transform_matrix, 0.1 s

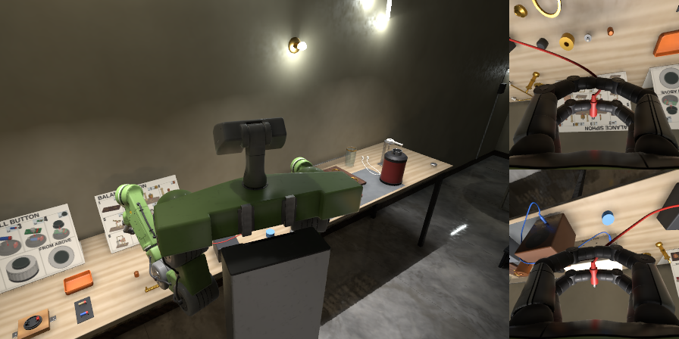R 515 -350 265, 43 0 -90, 0 100 0, 0, tips 18 -4 131, 18 6 131, -18 10 129, -18 -11 129. L 525 337 269, 42 0 -91, 0 100 0, 0, tips 18 6 129, 18 -4 129, -18 -11 129, -18 10 129. Base. Camera -641 232 1085, 84 -30 -45, -34 -94 -1
right matrix: -0.903 0.003 0.430 0.515 0.004 1.000 0.001 -0.350 -0.430 0.003 -0.903 0.265; gripper: 0.000; thumb: 0.018 -0.004 0.131; index: 0.018 0.006 0.131; middle: -0.018 0.010 0.129; ring: -0.018 -0.011 0.129
left matrix: -0.906 0.003 0.424 0.525 0.004 1.000 0.003 0.337 -0.424 0.004 -0.906 0.269; gripper: 0.000; thumb: 0.018 0.006 0.129; index: 0.018 -0.004 0.129; middle: -0.018 -0.011 0.129; ring: -0.018 0.010 0.129
base: 0.000 0.000 0.000

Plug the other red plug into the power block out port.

right matrix: -0.904 0.003 0.427 0.518 0.004 1.000 0.000 -0.347 -0.427 0.001 -0.904 0.264; thumb: 0.018 0.010 0.121; index: 0.018 -0.018 0.114; middle: -0.018 -0.007 0.118; ring: -0.018 0.006 0.118
left matrix: -0.907 0.003 0.421 0.528 0.004 1.000 0.001 0.340 -0.421 0.003 -0.907 0.266; thumb: 0.018 -0.005 0.121; index: 0.018 0.015 0.116; middle: -0.018 0.007 0.117; ring: -0.018 -0.007 0.117
base: 0.000 0.000 -0.001
